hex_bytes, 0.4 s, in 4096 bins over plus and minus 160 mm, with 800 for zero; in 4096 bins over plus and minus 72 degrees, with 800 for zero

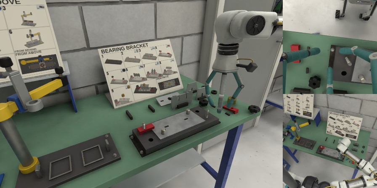R 285 336 517, 3 100 -3, -100 3 -5, 52, tips 0 -33 200, 28 16 200, -28 16 199. Base. Camera 1225, -3 46 89, 100 6 0

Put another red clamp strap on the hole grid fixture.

64450A8C77E5824633B3A800800800800800800800800800800800800
